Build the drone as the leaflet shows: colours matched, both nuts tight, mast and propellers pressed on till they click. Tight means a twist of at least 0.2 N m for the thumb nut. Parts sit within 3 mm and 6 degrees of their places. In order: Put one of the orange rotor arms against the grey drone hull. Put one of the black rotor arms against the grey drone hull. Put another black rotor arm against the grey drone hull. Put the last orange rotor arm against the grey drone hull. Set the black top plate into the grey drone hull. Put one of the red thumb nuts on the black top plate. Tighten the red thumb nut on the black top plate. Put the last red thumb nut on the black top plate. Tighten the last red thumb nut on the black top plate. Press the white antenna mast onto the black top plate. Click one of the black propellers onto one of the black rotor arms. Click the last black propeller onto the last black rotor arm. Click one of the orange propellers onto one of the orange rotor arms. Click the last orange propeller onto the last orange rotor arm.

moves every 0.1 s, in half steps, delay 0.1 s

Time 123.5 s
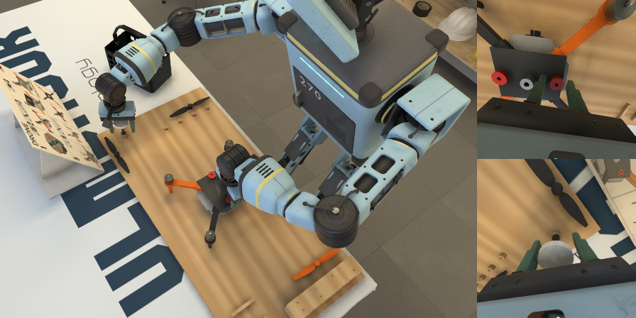C557 R413792465500600501401500487054e466717517 L507777395500600499550499413039e564706346

R500500500500500500490
R500500500500500500490
R500500500500500500490
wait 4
R500480500 L500480500
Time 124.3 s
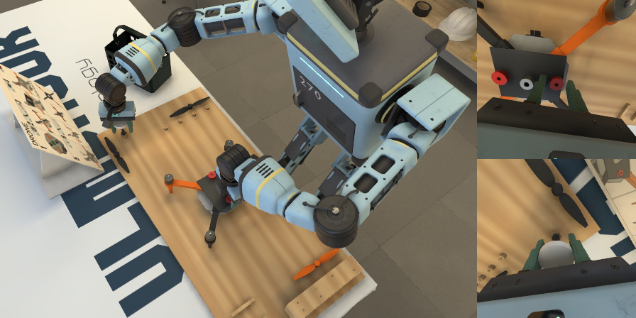C557 R413792465500600501401500487046e466717517 L507777395500600499550499413039e564706346

R504460498 L503462497500496500495
R518444487500494500500 L518460487500472500500
R543442473501486498500 L540472476500446500500
R569452453500476500500e496478515 L556490466500426500500
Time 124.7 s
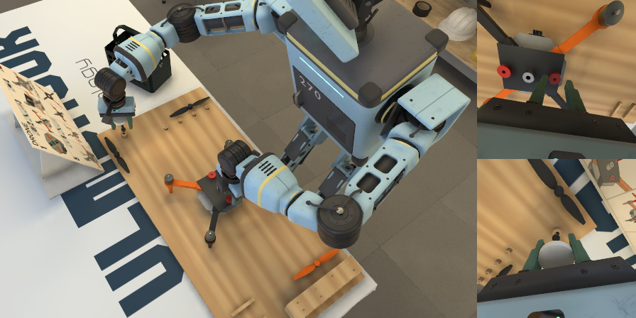C557 R414785464500600501401500485046e465714520 L508771394500600499558499418034e566703344

R590468436500468500500 L565504460500414500500
R599476431501466498500 L567512459500410500500
R601476429501466498500 L567512459498408499500
R601476429498466499500 L567510459498408499500
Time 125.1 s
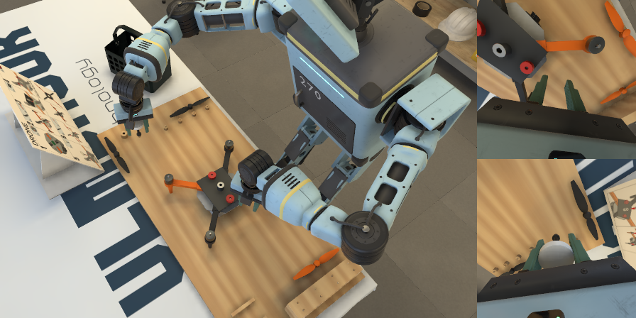C557 R433776451499600501407500464046e465712521 L522771386500600500595500467034e579704335

R601476429498464499500 L567510459500408500500
R599476431501464498500e493498451 L567512459500408500500e577506472
R601476429501466498500e495496442 L568512457501408498500e578504476
R599476431500466500500e497500436 L565510457500410500500e582504481
